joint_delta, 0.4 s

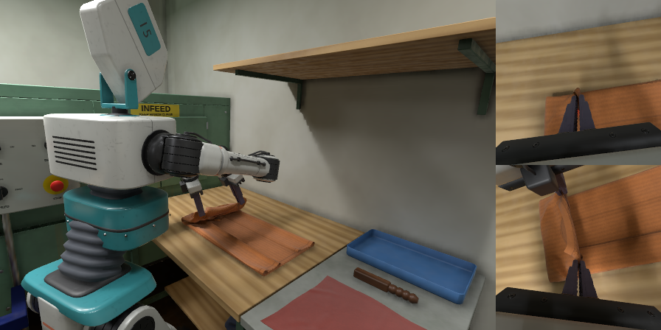R joints 76 22 -90 126 -123 100 -37, 374 -51 839, 34 -3 -94, -63 -75 -20, 5. L joints 90 -6 -105 66 -107 60 60, 579 -122 837, 43 -16 -89, -36 -93 0, 6. Torso joints 316. Base. Camera -439 -658 1257, 88 43 -21, 45 -89 3

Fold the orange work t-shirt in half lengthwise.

R500536507522522497485495 L498472497491483500527494
